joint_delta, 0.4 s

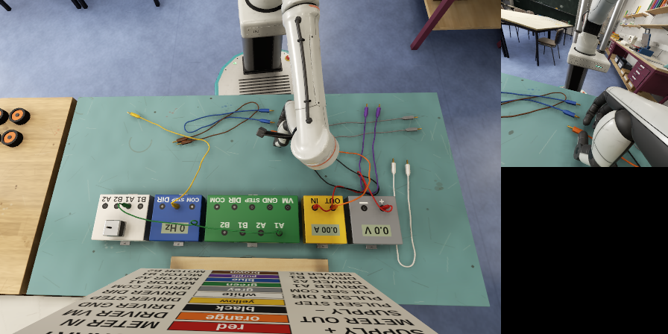R joints -3 58 56 -50 135 157, 615 -14 15, -10 -28 -95, -94 33 0, 5, tips 25 48 154, 26 86 156, 9 62 106, -14 57 94, -30 56 84. Torso joints 495. Base. Camera 983 -98 774, -32 -2 -95, 7 100 -5

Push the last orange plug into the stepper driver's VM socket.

R502501499502498499501t500500500i500500500m500500500r500500500l500500500 B500500500
